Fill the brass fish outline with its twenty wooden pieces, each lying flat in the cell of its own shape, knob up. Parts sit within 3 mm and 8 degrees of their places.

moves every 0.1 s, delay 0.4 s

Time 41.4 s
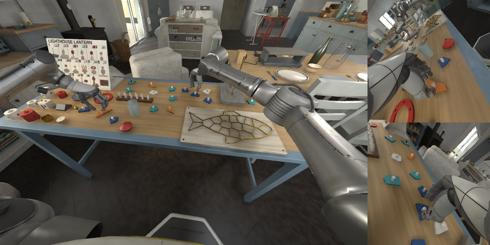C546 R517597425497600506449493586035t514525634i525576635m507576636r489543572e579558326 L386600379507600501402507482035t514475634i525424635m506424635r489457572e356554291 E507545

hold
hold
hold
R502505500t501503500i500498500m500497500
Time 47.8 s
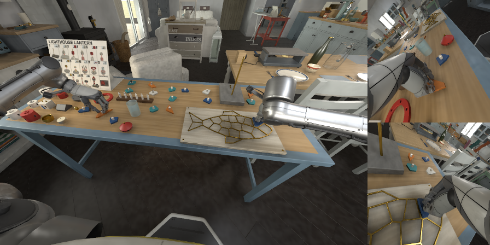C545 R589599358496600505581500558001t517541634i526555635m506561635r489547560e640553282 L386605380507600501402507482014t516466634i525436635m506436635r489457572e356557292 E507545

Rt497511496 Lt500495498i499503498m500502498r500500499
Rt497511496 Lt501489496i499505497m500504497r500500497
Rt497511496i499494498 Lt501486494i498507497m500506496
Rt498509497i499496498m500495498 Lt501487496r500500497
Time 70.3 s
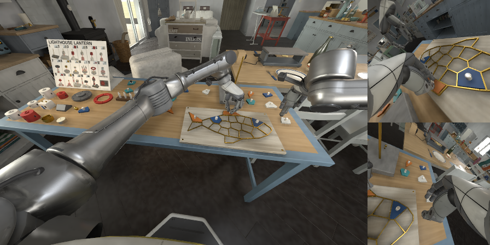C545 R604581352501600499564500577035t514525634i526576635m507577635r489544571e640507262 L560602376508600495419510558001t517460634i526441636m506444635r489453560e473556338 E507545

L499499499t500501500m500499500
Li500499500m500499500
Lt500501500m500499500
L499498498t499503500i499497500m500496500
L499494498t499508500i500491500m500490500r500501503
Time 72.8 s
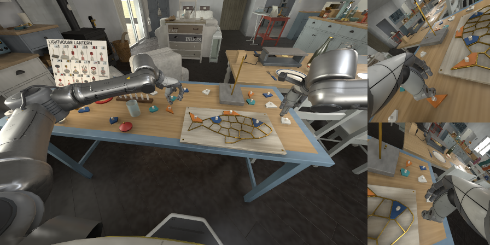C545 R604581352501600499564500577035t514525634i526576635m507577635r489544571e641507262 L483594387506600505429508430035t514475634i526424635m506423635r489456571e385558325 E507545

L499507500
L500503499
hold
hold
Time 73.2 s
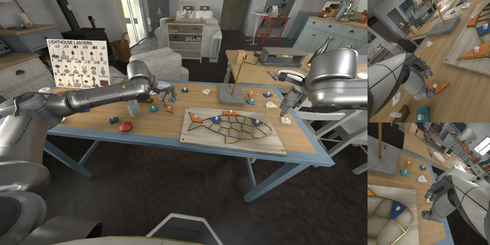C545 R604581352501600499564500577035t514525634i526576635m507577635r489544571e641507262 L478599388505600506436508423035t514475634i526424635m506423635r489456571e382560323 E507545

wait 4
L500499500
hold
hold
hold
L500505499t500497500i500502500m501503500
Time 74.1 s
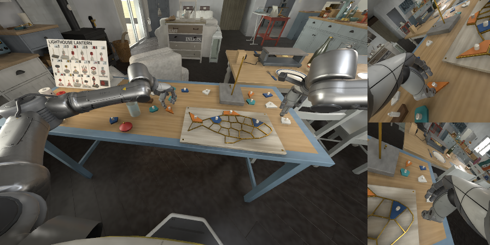C545 R604581352501600499564500577035t514525634i526576635m507577635r489544571e641507262 L478600388505600506436507423035t514475634i526424635m506423635r489456571e382561322 E507545

L500511499t501496500i500504500m501505500
L500511499t501496500
L500508498t501496500i500504500m500505500
L500504498i500504500m500505500
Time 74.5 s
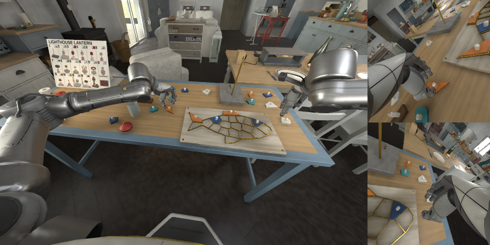C545 R604581352501600499564500577035t514525634i526576635m507577635r489544571e641507262 L478600388505600506436508423035t514475634i526424635m506423635r489456571e382561322 E507545

L500502499t500497500m500505500
Lt500497500i500504500m500505500
Lt501497500i500504500m500505500
Lt501496500i500504500m500505500
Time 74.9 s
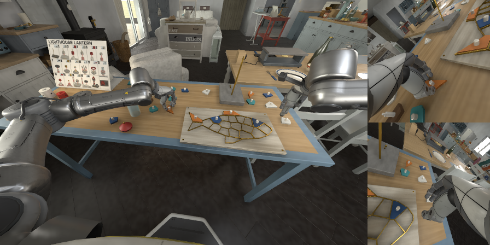C545 R604581352501600499564500577035t514525634i526576635m507577635r489544571e641507262 L478605388504600506436507423024t515469634i526429635m507430635r489456571e382564322 E507545

Li500504500m500505500
Lt501496500i500504500m500505500
Lt501496500i500504500m500505500
Li500504500m500501500
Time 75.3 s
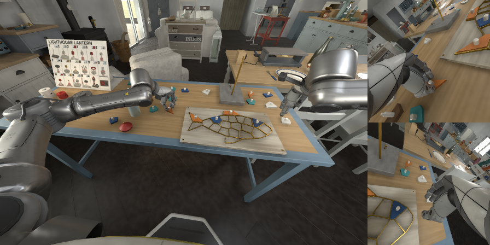C545 R604581352501600499564500577035t514525634i526576635m507577635r489544571e641507262 L478605388505600506436507423015t516466634i526434635m507436635r489456571e382565322 E507545

Lt501496500i500504500
Lt500501500i500504500
Lt500501500i500505500
R498499500 Lt500495499i499501500m499504499
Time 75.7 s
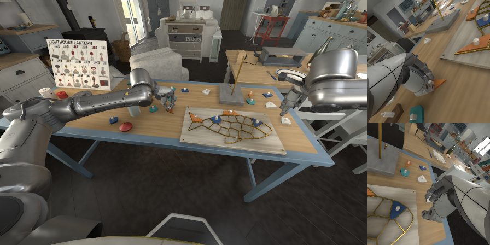C545 R604581352501600499564500577035t514525634i526576635m507577635r489544571e641507262 L478605388505600506436507423008t516463634i526438635m507440636r489456571e383565322 E507545

R493500503500499500500 Lt501489497i499502499m499506498r500500498
R485501508501498500500 Lt501487496r500500497
R475502514501496500500e488495525 Lt501490497i499504498r500500497
R466503520501494500500e482494534 Lt501490497i498506497m500505497r500500497
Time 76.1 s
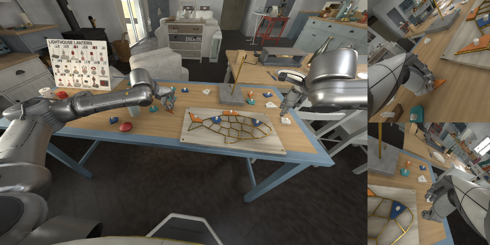C545 R604581352501600499564500577035t514525634i526576635m507577635r489544571e641507262 L478605388505600506436507423006t516463634i526442636m507440636r489456571e382565322 E507545

R459504527501493500500 L499495499t500491498r500500497
R454505533501493500500 L500491499t500491498m500505498r500500497
R453506536501492500500 L503484496499504500500t500490497i499506498r500500497
R455505538502492500500e468503544 L507480493499509500500t500490496r500499497
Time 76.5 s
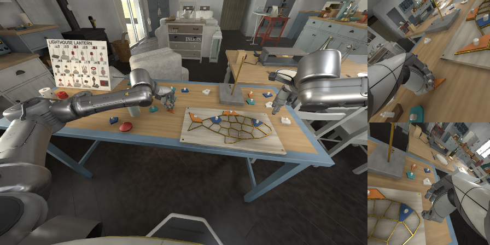C545 R596582357501600500560499580035t514525634i526576635m507577635r489544571e638507268 L478605388504600506436507423003t517460634i526440636m506441636r489456568e382565322 E507545

R458505539503492500500e466504541 L511478488499515499500t500489496r500499497
R460505541502491500500 L515480483498520499500t500488496i498507498m500506497r500499497
R462506544502491500500 L519482479498525499500t500487496i498508498m500507497r500499498
R464506546503492500500 L523484477498529499500t500487496i498508497
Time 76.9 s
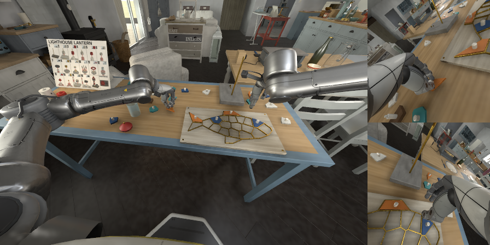C546 R577585372501600501551499586035t514525634i526576635m507577635r489544571e627506286 L479601387505600505433507426003t517460634i526440635m507442635r489456564e383563322 E507545

R466506547503492500500e463515532 L524487475498532498500t500487496r499498499
R469506548502492500500 L524491475497532497500t500486496
R470505550503492499500 L525495475497532497500t500486495m499506497
R473505551503492499500 L525498476498532497500t500486495
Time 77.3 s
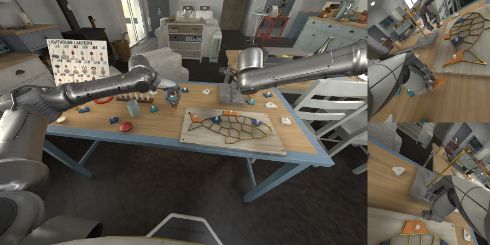C546 R560588391502600502540497592035t514525634i526576635m507577635r489544571e613509303 L486593379507600501413506451003t517460634i526440636m507442636r489455561e384556324 E507545

R477505549503492500500e458524524 L526499476499532496500t500487495
R482504544503493500500 L526499475498531496500t500487496
R487506535503495500500 L524499477498528496500t500487496
R491510527503496500500 L521501479499525496500t500487496
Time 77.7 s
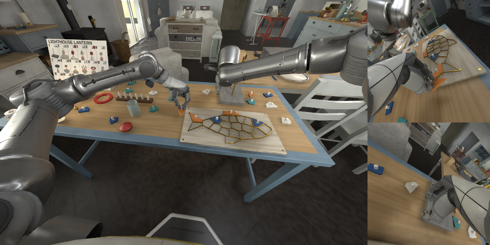C546 R546591412502600504529496596035t514525634i526576635m507577635r489544571e596515316 L497590369509599495400509496002t517460634i526441635m507442636r488453560e391554329 E507545

R495513518 L517503484500520496500t499487495
R498512510502499500500 L512505488499515497500t499487495
R500509504 L508508491499510499500t499487495e515507504
R501505501 L505511494500506499500t499487496e509506502
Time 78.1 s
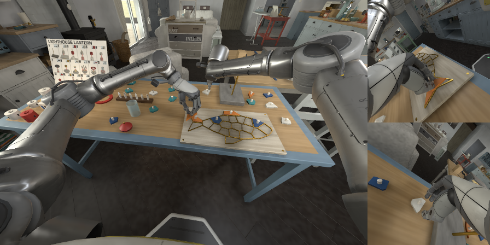C546 R538595431502600505519494598035t514525634i526576635m507577635r489544571e577528325 L508591358512599488411516542002t517460634i526441635m507442635r488453560e407560336 E507545

R502502499 L503511497t499487496
L501510498t499487496
L500507499t499487495
L500504499t499487495
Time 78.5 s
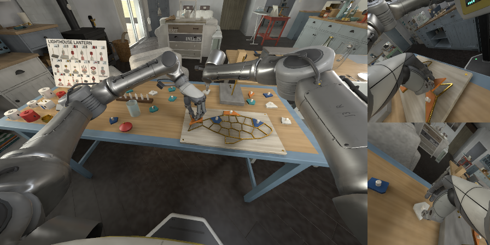C546 R537600434502600507518493598035t514525634i526576635m507577635r489544571e573533327 L512594354513598486420519556002t517460634i526441635m507442635r488453560e412563338 E507545

R500499498 Lt499487495
L500500499t498487496
Lt498487496
Lt498487496
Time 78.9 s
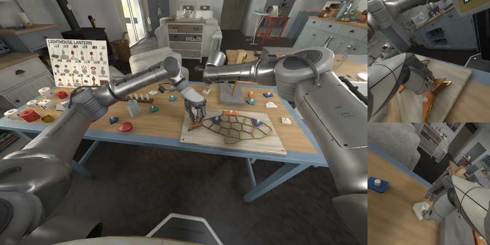C546 R537600434502600507518493598035t514525634i526576635m507577635r489544571e574533327 L512598354513598485420519557002t517460634i526441635m507442635r488453560e412565337 E507545

Lt498487495
Lt498487495
R501499498 Lt498487495
R502499498 Lt498487496
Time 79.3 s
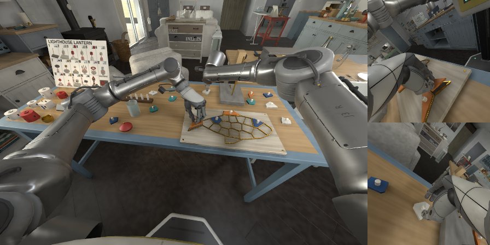C546 R537600434502600507518493598035t514525634i526576635m507577635r489544571e574533327 L512598354513598486420519557002t517460634i526441635m507442635r488453560e412565337 E507545

Lt498487496
Lt498487496i498508497
Lt498487495
Lt497487495
R500502498t501503500i500496500m500497500 L500500499501500501500t497487495
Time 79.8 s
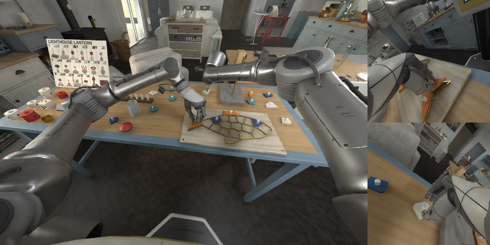C546 R537600434502600507518493598035t514525634i526576635m507577635r489544571e574533327 L512598354513598486420519557002t517460634i526441635m507442635r488453560e412565337 E507545

R500508498t501505500i500495500m500495500 L500503499502501501500t497487496m500505498
R500511499i500495500 L500505499t497487496
R500509499t501504500i500495500m500495500 L500506498501500501500t497487496
R500505498t501504500i500495500m500495500 L500504499t497487495
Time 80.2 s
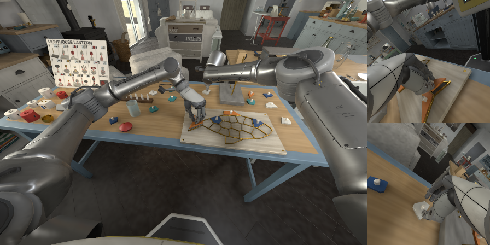C546 R537600434502600507518493598035t514525634i526576635m507577635r489544571e574533327 L512598354513598486420519557002t517460634i526441635m507442635r488453560e412565337 E507545

R501503498i500495500m500495500 L499502500t497487495
Rt501503500i500494500m500495500 Lt497487495
Rt501504500i500494500m500495500 L499500501t497487496
Ri500494500m500495500 L499500501501500501500t497487496
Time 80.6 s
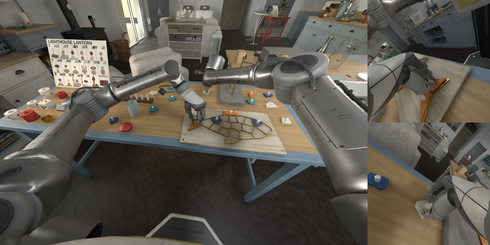C546 R537605434502600507518493598022t515531634i526569636m507570635r489544571e574536327 L512601354511599488420516557002t517460634i526441635m507442636r488453560e412566337 E507545

Rt501504500i500494500m500495500 L500501499504500503500t496487496
Rt501504500i500494500m500495500 L501501498506500504500t496488496
Rt501504500i500494499m500495500 L502501497507500504500t496488496
Rt501504500i499499499m500497500 L502501497506500503500t496488496
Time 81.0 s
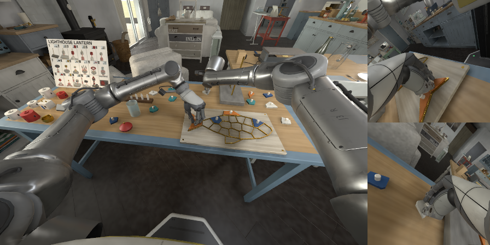C546 R537605434502600507518493598012t516535634i526562636m507564635r489544571e574536327 L512601355511599488420516558002t517459634i526440635m507442636r488453560e412566337 E507545

R500500498t500503499i499497499m500498499 L501500497503500502500t496488496
Rt501508497i498495498m500496497r500500498 Lt496488496
Rt501513495i498491497m499493496r500500497 Lt496488496
Rt501514495r500500497 Lt496488496
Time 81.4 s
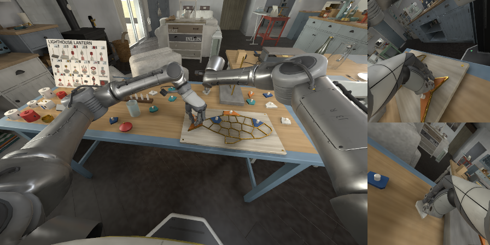C546 R537605434502600507518493598005t516538635i526558636m507559636r489544571e574536327 L512602355505600497419506558002t517459634i526440635m507442636r488453560e413563338 E507545

Rt501513496r500500497 Lt498494498i499504499m500503499
Rt501513496r500500497 Lt500499500i500500501m500501500
Rt500511497i498493498m500496498r500500497 Lt500501500i500499500m500499500
Rt500508497i498494498m501497498r500501497 L500499499
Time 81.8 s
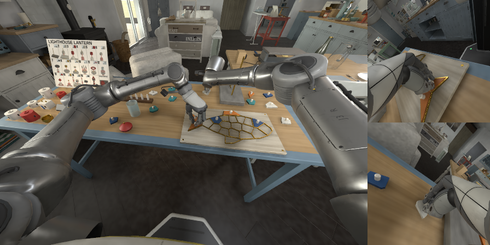C546 R537605434502600507518493598003t517539634i526557636m506559635r489544569e574536327 L512602354505600497419505558002t517459634i526440635m507442636r488453560e413563338 E507545

Rt500508498r500501497 Lt500501500i500499499m500499500
Rt500508498r500501497 L500498499t500501500m500498500
R500497498t500509498r500501497 L501496499t499505500i500495500m500494500
R500494498t500509497 L501492499t499508499i500491499m500487499r500502505
R502488494500501499500t500510497r500501499e499491499 L496487499500499500500t498510500i499489500m500486499r500501505
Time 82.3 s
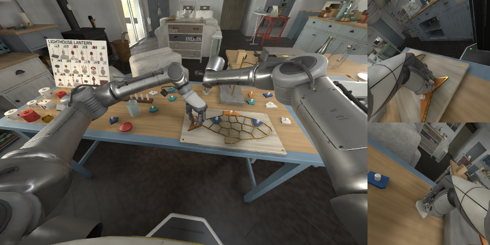C546 R537605434502600507518493598003t517539634i526557636m507558635r489544564e574536327 L512602354505600497419505558006t517461634i526438636m507441636r488453560e413563338 E507545

R504481487500503499500t500510497r500501499 L488482499500498500500t498511500i499489500m500488500r500501506
R507477477501506499500t500510496m499495498 L477480498500496500500t499507500i500494500m500494500r501501506
R510478465500510499500t500512496i498493497m499494498 L466481497500493500500i500497500e468488489
R514481454500514499500t500513495i498492497 L456484498500491500500r501502504e459488483
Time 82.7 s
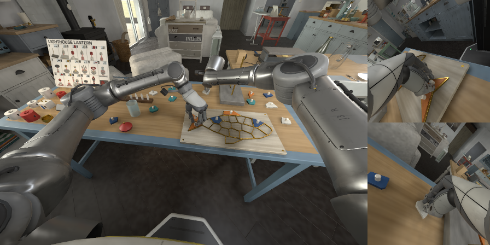C546 R537604434502600507518493598003t517539634i526557636m507559635r489545561e574536327 L512600354505600497419505559015t516465634i526434635m507435636r488453561e413562338 E507545

R516483445500517499500t500513496 L447487499500489500500r500501502e452489476
R519487439500519499500t500513496e524472483 L441491501499488501500
R520492438500519498500t500512496e520476484 L440496502499488501500
R520496439500519498500t500512496e516481486 L441498503499488500500
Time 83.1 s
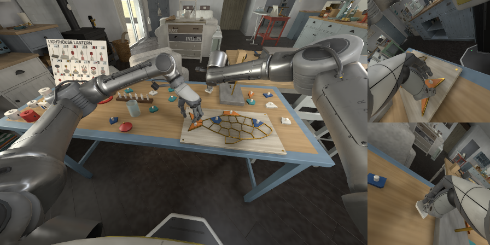C546 R540596425504600508527491596002t517539634i526557636m506559635r489546560e582525324 L503593354505600498415505553035t514475634i526424635m507424635r489455569e403558335 E507545

R520499439499520498500t500512496e514486487 L441499503499487500500
R520500439499520498500t499512496e512488488 L442499505500487501500
R520500439500519498500t499512496e511489489 L442500506500488501500
R520500439501519498500t499512496e509490490 L442499508500488501500
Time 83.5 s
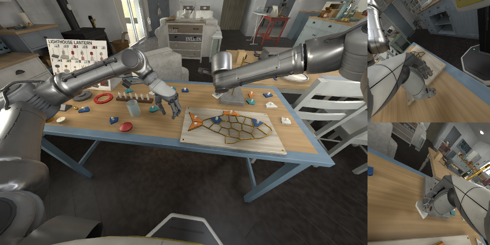C546 R548591401507599509551488585002t517540634i526557636m506558635r489546560e594512316 L479589355505600499408505538036t514475634i525424635m507424635r489456571e381553322 E507545

R520500439501520498500t499512496e508490490 L442499509499488501500
R519500442500519498500t499512496 L443499510499488500500
R518500447500517498500t499512496 L442500512500488500500
R515502456500514498500t499512496 L443499513500488501500
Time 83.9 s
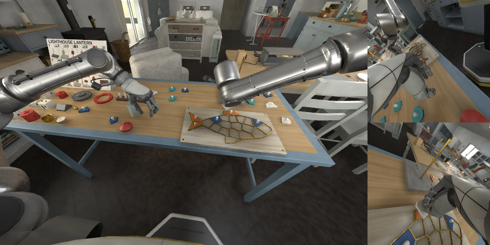C546 R556590375511599509573486567002t517540634i526557636m506558635r489546560e602506309 L453589357506600500402506520036t514475634i525424635m507424635r489456571e364547305 E507545

R512504466500511498500t499512496 L444499513500488501500
R508507476500508499500t499512496 L444499515500488501500
R505510484499506499500t499512496 L443499516500488501500e497493491
R503512491t498510497i498494498m500496498 L443500517500487501500
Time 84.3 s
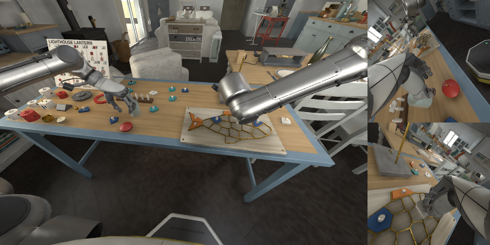C545 R564590351515598509588482545002t517540634i526557636m506558635r489546560e606502304 L427589362507600500400507501036t514475634i525424635m507424635r489456571e356541290 E507545

R502511496t498508497i498495498m500497498 L444499518500487501500
R501508498t498508497e496504504 L445500519500488500500
R501505499t498508497 L446501520500488500500
R501503499t498508498 L448504520500488501500
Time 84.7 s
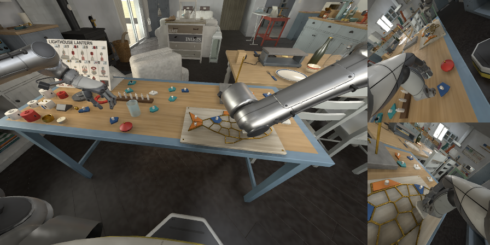C545 R568594339518598508592481533002t517540634i526557636m506558635r489546560e607504305 L399589370507600501402507481036t514475634i525424635m507424635r489456571e353537282 E507545

R501501499t498508498 L454507520500489501500
Rt498508497 L463510517500491501500
Rt498509497i499495498 L473514514500493501500e509509518
Rt498509497m500497499 L482516510500495501500e508509515
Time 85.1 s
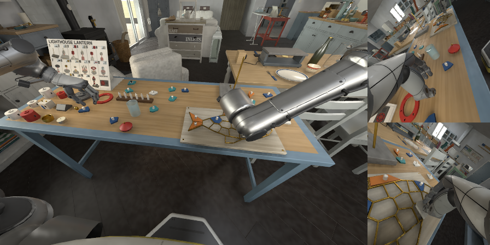C545 R568597339518598507592481533003t517539634i526557636m506558635r489546560e607505306 L378589377508600502407508465036t514475634i525424635m507424635r489456571e353539284 E507545

Rt497508497 L489516506
Rt497508498 L495513503501499501500
Rt497508497 L500508501501499501500
Rt497508497 L501504500
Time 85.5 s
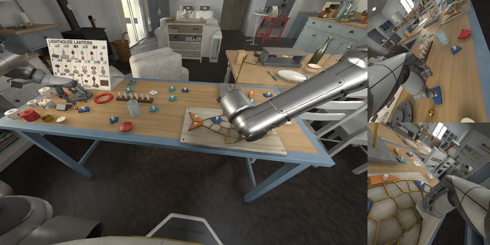C545 R568597339518598507592481533002t517539634i526557636m506559635r489546560e607505306 L360594385508600503413508451036t514475634i525424635m507424635r489456571e357545292 E507545

Rt497508497
Rt497508497
Rt497508498
Rt497508498
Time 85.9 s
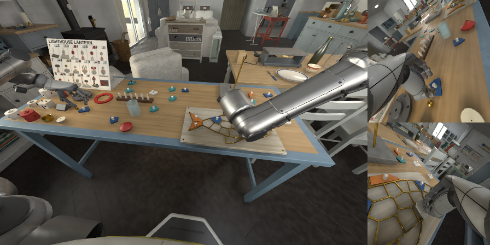C545 R568597339518598507592481533003t517539634i526557636m506559635r489546560e607505306 L357600387507600503414508450036t514475634i525424635m507424635r489456571e357547293 E507545

Rt497508498
Rt497508497
Rt497508497
Rt496508497
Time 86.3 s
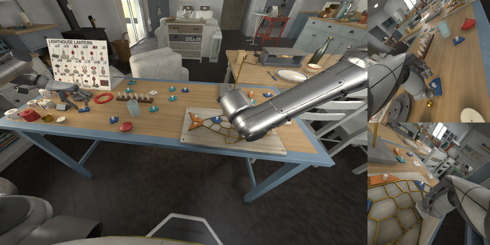C545 R568597339518598507592481533003t517539634i526557636m506559635r489546560e607505306 L357600387507600503414508450036t514475634i525424635m507424635r489456571e357547293 E507545

Rt496508497
Rt496508497
R501500500t496508498 L502498498
Rt496508498
